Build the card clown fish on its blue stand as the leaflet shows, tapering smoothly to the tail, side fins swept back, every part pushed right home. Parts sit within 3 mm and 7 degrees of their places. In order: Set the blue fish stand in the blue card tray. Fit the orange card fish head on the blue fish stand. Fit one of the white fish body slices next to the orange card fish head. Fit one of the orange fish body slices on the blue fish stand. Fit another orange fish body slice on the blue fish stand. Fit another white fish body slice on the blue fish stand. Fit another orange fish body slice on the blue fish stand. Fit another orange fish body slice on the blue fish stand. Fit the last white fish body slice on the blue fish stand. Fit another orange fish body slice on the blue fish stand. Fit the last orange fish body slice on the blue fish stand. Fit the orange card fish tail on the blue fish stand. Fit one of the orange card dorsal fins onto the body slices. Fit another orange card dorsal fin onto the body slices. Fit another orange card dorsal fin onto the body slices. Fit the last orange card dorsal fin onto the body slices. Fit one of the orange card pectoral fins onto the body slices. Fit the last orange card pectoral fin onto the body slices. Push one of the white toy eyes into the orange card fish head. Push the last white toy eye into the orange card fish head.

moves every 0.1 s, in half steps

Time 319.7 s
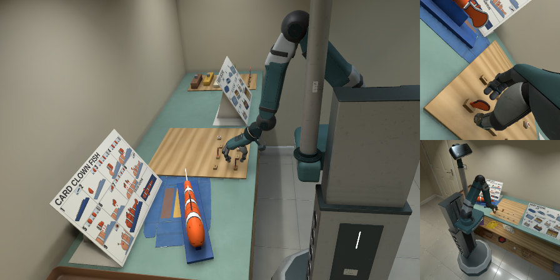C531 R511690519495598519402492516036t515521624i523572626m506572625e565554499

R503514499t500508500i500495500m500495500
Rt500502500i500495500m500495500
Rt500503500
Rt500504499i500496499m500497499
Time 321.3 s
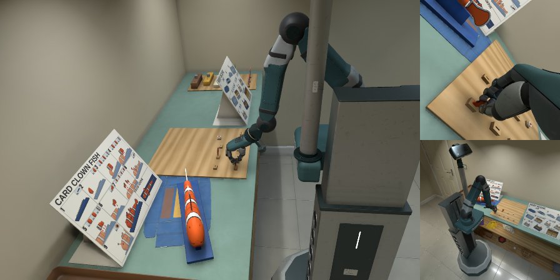C531 R511691519495598519402492516000t515538624i524553626m506554625e563555500

Rt501511496i498490497m499493497
R502494501t501512496m499493497
R503488499
R501474498
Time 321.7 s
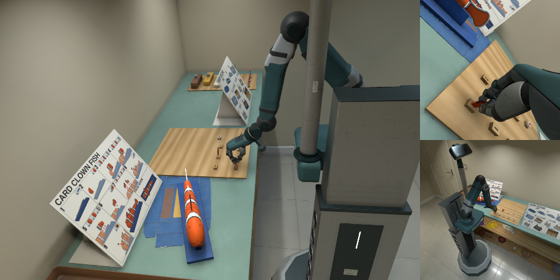C531 R511689518495598519402492516000t515538624i525551626m506552625e564555499

R499460493
R496446464499494506500
R488438431501486512500
R483450406501480516500
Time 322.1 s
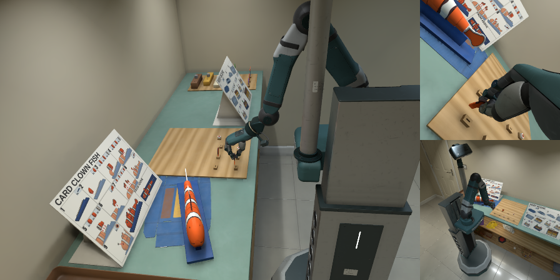C531 R509677509488598519401486509000t515538624i525551626m506552625e572547493

R481466392497478519500
R479476386495476518500
R480478389495476518500
R485482402495480515500t502513495
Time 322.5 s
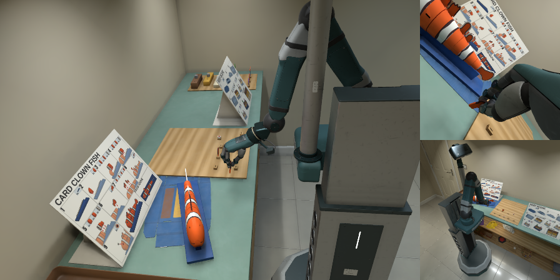C531 R504672486473595513404473494000t515538624i525551626m506552625e574545483

R489486420494484512500
R493492452495490509500
R497498479
R499500493
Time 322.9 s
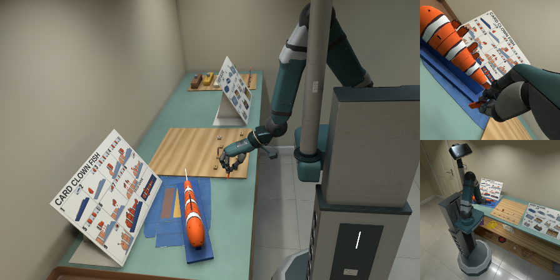C531 R503670478468594510406469489000t515538624i525551626m506552625e573545480

hold
hold
hold
B497500500
B486500500
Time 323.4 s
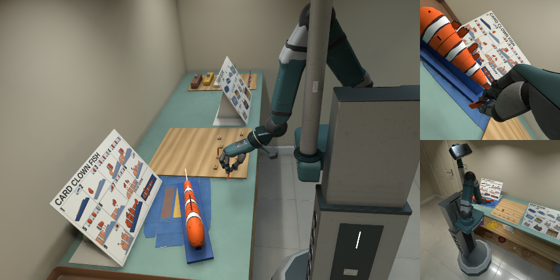C531 R503670477467594509406468489000t515538624i525551626m506552625e573545479

B471500499
B457500499
B447500498
B442500498
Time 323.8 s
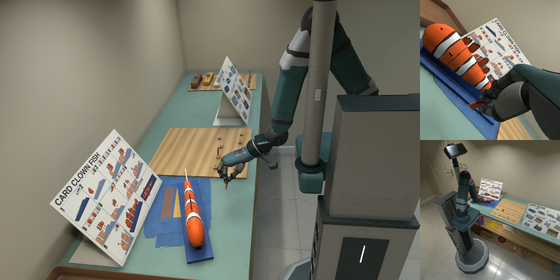C531 R500670461467594509406468489000t515538624i525551626m506552625e570545462

B443500498
B447500498
B456500498
B468500498
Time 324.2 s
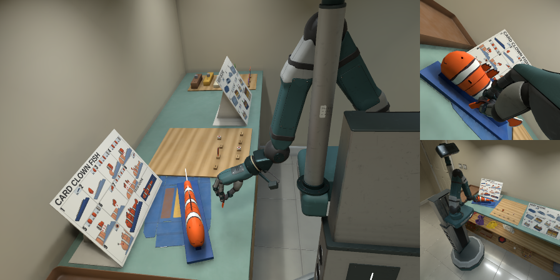C531 R496670439467594510406469489000t515538624i525551626m506552625e567545440

B483500499
hold
Rt503513495i497492497m500495498
hold
